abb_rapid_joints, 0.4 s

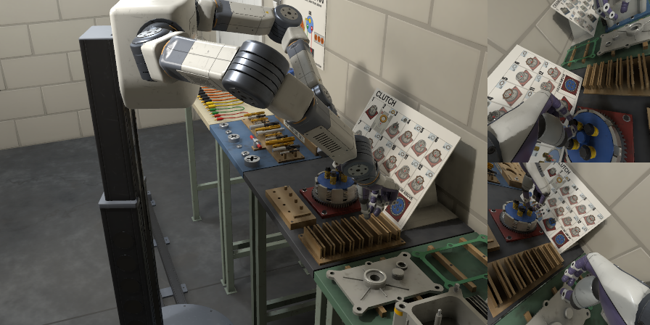R joints 103 51 -145 90 -38 13 129, 567 -297 1021, 0 0 -100, 71 70 0, 10, tips 15 34 124, 23 59 125, 6 59 126, -10 40 66, -21 39 59. L joints 79 22 -115 93 35 -45 74, 552 7 979, 1 2 -100, -88 47 0, 1, tips 16 -36 124, 16 -59 125, 7 -44 64, -10 -41 58, -21 -41 52. Torso joints 899. Base. Camera 291 -1412 1746, -2 89 -46, 100 1 -2
T_ROB_R: MoveAbsJ [103.3,51.0,-144.8,90.1,-38.5,13.1,129.4], vmax, fine, tool0;
T_ROB_R: g_MoveTo 10.0;
T_ROB_R: Set_thumb [15.3,34.2,124.4];
T_ROB_R: Set_index [23.2,59.2,125.0];
T_ROB_R: Set_middle [6.0,59.3,125.6];
T_ROB_R: Set_ring [-10.1,40.0,66.0];
T_ROB_R: Set_little [-21.4,39.2,59.3];
T_ROB_L: MoveAbsJ [78.8,21.8,-115.0,93.3,35.1,-44.7,74.3], vmax, fine, tool0;
T_ROB_L: g_MoveTo 0.9;
T_ROB_L: Set_thumb [15.5,-35.7,123.6];
T_ROB_L: Set_index [15.8,-58.9,125.4];
T_ROB_L: Set_middle [6.8,-44.4,64.0];
T_ROB_L: Set_ring [-9.6,-40.5,57.5];
T_ROB_L: Set_little [-21.4,-41.1,51.9];
Set_torso [899.4];
Set_base [0.0,0.0,0.0];

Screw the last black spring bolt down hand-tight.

T_ROB_R: Set_thumb [16.1,34.7,124.4];
T_ROB_R: Set_ring [-10.1,40.0,65.5];
T_ROB_R: Set_little [-20.7,39.3,58.8];
T_ROB_L: MoveAbsJ [78.9,21.6,-114.9,93.1,35.9,-44.8,74.2], vmax, fine, tool0;
T_ROB_L: g_MoveTo 10.5;
T_ROB_L: Set_thumb [15.0,-28.8,123.8];
T_ROB_L: Set_index [14.6,-65.5,124.9];
T_ROB_L: Set_middle [6.8,-43.8,69.3];
T_ROB_L: Set_ring [-9.6,-40.5,61.2];
T_ROB_L: Set_little [-21.4,-39.3,55.3];
